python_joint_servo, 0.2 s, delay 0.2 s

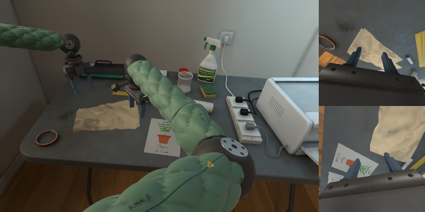R joints 72 3 -89 77 72 -86 79, 757 243 108, 0 0 -100, 8 100 0, 70. L joints 42 76 -58 103 95 -71 -74, 652 512 111, -3 -34 -94, 100 -9 0, 60. Torso joints 685. Camera 348 -307 685, 55 55 -63, 74 -67 6
right.servo_j([1.253, 0.051, -1.546, 1.352, 1.255, -1.507, 1.383])
right.gripper.move(0.070)
left.servo_j([0.739, 1.322, -1.015, 1.806, 1.661, -1.245, -1.298])
left.gripper.move(0.060)
torso.move(0.685)

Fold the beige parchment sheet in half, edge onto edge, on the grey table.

right.servo_j([1.238, -0.017, -1.535, 1.271, 1.239, -1.503, 1.644])
left.servo_j([0.739, 1.321, -1.016, 1.807, 1.660, -1.244, -1.296])
